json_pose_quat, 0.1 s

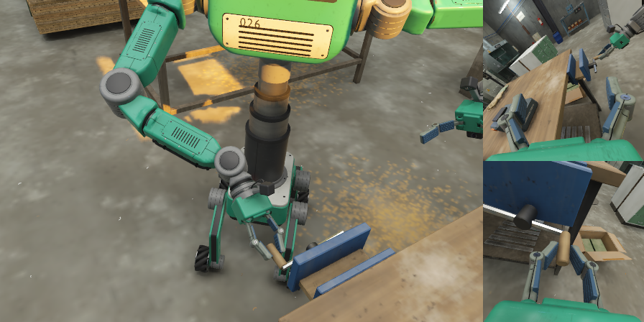R 629 86 770, 70 58 -42, 64 -77 0, 21. L 434 421 972, 82 -53 -21, -57 -74 -35, 116. Camera 1121 79 1463, -74 -11 -67, -18 98 4
{"right": {"position": [0.629, 0.086, 0.770], "rotation": [0.182, -0.792, -0.288, -0.508], "gripper": 0.021}, "left": {"position": [0.434, 0.421, 0.972], "rotation": [0.064, 0.694, -0.352, 0.626], "gripper": 0.116}}

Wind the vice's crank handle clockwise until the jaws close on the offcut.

{"right": {"position": [0.625, 0.091, 0.754], "rotation": [0.181, -0.793, -0.289, -0.506], "gripper": 0.018}, "left": {"rotation": [0.064, 0.693, -0.352, 0.626]}}
